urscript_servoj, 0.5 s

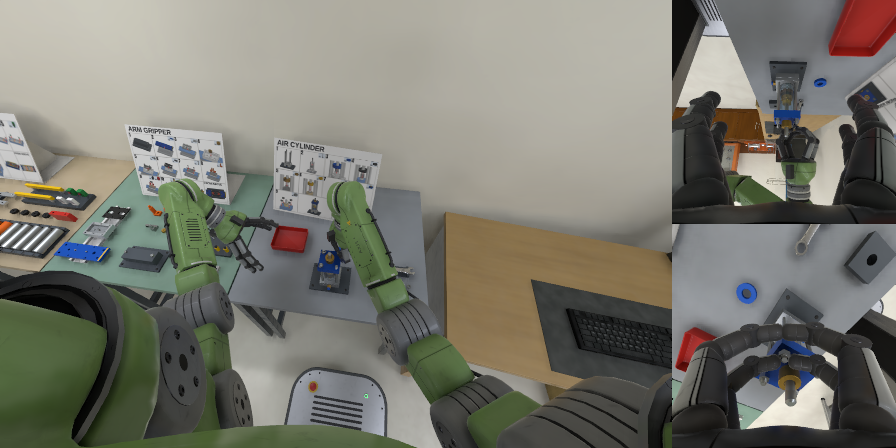R joints -30 8 43 59 126 140 -58, 493 43 153, 0 0 -100, -82 -57 0, 0, tips 18 -7 129, 18 5 129, -18 12 131, -18 -12 131. L joints 34 -11 76 35 142 165 -96, 449 281 201, 0 -65 -76, 100 0 0, 126, tips 18 74 147, 18 -74 147, -18 -74 147, -18 74 147. Torso joints 821. Base. Camera 106 12 838, 58 8 -81, 14 -99 0
servoj([-0.5270, 0.1334, 0.7437, 1.0236, 2.2077, 2.4357, -1.0189]) # right
rq_move(255) # right
set_thumb([0.018, -0.007, 0.129]) # right
set_index([0.018, 0.005, 0.129]) # right
set_middle([-0.018, 0.012, 0.131]) # right
set_ring([-0.018, -0.012, 0.131]) # right
servoj([0.5857, -0.1973, 1.3222, 0.6052, 2.4811, 2.8815, -1.6839]) # left
rq_move(0) # left
set_thumb([0.018, 0.074, 0.147]) # left
set_index([0.018, -0.074, 0.147]) # left
set_middle([-0.018, -0.074, 0.147]) # left
set_ring([-0.018, 0.074, 0.147]) # left
set_torso([0.821])
set_base([0.000, 0.000, 0.0000])

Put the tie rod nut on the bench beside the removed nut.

servoj([-0.5402, 0.1454, 0.8126, 0.9017, 2.2639, 2.3515, -1.6385]) # right
set_thumb([0.018, -0.001, 0.125]) # right
set_index([0.018, -0.005, 0.123]) # right
set_middle([-0.018, -0.002, 0.122]) # right
set_ring([-0.018, 0.003, 0.122]) # right
servoj([0.5857, -0.1986, 1.3235, 0.6054, 2.4808, 2.8819, -1.6842]) # left
set_base([0.000, 0.000, 0.0002])
